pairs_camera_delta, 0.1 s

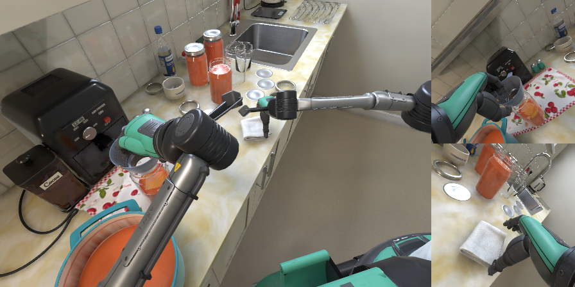R 167 -79 745, 7 53 85, -8 -84 53, 96, tips 15 -12 123, 21 105 124, 4 106 126, -13 107 122, -28 104 103. L -129 14 436, -23 46 86, 79 61 -12, 35, tips 15 -22 124, 21 -72 126, 4 -72 126, -12 -72 122, -28 -74 109. Camera 576, -7 -65 -76

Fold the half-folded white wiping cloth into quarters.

R: position x=+0 y=+7 z=+13 rotation rx=-0.5 ry=-0.1 rz=+0.2 thumb thumb_x=+0 thumb_y=+0 thumb_z=+1 index index_x=+0 index_y=+0 index_z=+0 middle middle_x=+0 middle_y=+0 middle_z=+0 ring ring_x=+0 ring_y=+0 ring_z=+0 little little_x=-1 little_y=+0 little_z=+0 | L: position x=+0 y=+0 z=+0 grip=-1 thumb thumb_x=+0 thumb_y=+1 thumb_z=+0 index index_x=+0 index_y=-1 index_z=+0 middle middle_x=+0 middle_y=+0 middle_z=+0 ring ring_x=+0 ring_y=+0 ring_z=+0 little little_x=+1 little_y=+0 little_z=-1
